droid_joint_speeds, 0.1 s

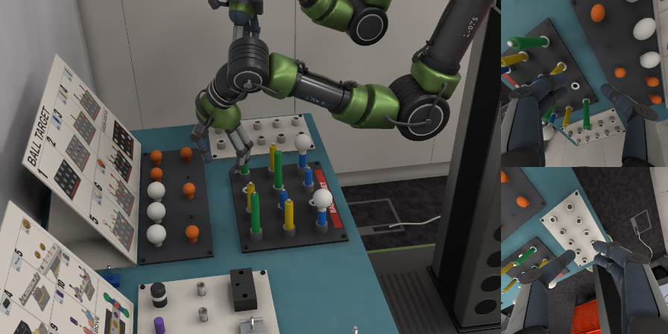R joints -7 11 122 34 -106 141, 497 -113 206, 0 0 -100, -45 -89 0, 26, tips 0 -22 146, 12 21 147, -12 21 147. L joints 3 13 105 23 -85 148, 581 202 130, -1 0 -100, 83 -56 -1, 48, tips 0 33 145, 12 -33 147, -12 -32 147. Torso joints 697. Base. Camera 616 1215 843, -7 -81 -59, -99 12 -4

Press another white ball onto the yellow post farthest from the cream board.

[0.00, 0.00, 0.00, 0.00, 0.00, 0.00, 0.79, 0.000, 0.000, 0.000, 0.000, 0.000, 0.000, 0.000, 0.000, 0.000, 0.19, 0.49, -0.84, 0.12, 0.25, -0.31, 0.62, 0.000, 0.000, 0.000, 0.000, 0.000, 0.000, 0.000, 0.000, 0.000, 0.000, 0.000, 0.000, 0.00]
